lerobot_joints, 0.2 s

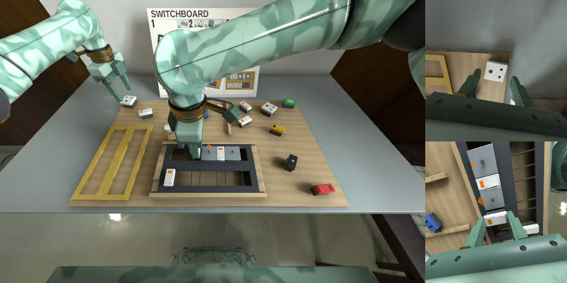R joints 130 4 -105 103 136 -87 29, 427 44 883, 0 -1 -100, -100 0 0, 44. L joints 106 35 -83 52 125 -116 -44, 679 336 869, 1 0 -100, 98 -17 1, 60. Torso joints 177. Base. Head 0 54. Camera 216 0 1197, 58 0 -81, 0 -100 0
{"right_j1.pos": 129.5, "right_j2.pos": 3.6, "right_j3.pos": -105.3, "right_j4.pos": 102.9, "right_j5.pos": 135.6, "right_j6.pos": -86.7, "right_j7.pos": 28.5, "right_grip.pos": 40, "left_j1.pos": 106.3, "left_j2.pos": 34.7, "left_j3.pos": -83.4, "left_j4.pos": 52.4, "left_j5.pos": 124.7, "left_j6.pos": -116.1, "left_j7.pos": -43.8, "left_grip.pos": 54, "t1.pos": 176.6, "forward.pos": 0.0, "left.pos": 0.0, "turn_left.pos": 0.0, "pan.pos": 0.0, "tilt.pos": 54.4}

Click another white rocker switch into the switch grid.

{"right_j1.pos": 128.5, "right_j2.pos": 3.6, "right_j3.pos": -105.9, "right_j4.pos": 103.4, "right_j5.pos": 134.0, "right_j6.pos": -85.8, "right_j7.pos": 28.7, "right_grip.pos": 32, "left_j1.pos": 104.8, "left_j2.pos": 35.2, "left_j3.pos": -83.4, "left_j4.pos": 53.4, "left_j5.pos": 123.3, "left_j6.pos": -114.2, "left_j7.pos": -43.3, "left_grip.pos": 54, "t1.pos": 176.6, "forward.pos": 0.0, "left.pos": 0.1, "turn_left.pos": 0.0, "pan.pos": 0.0, "tilt.pos": 54.5}
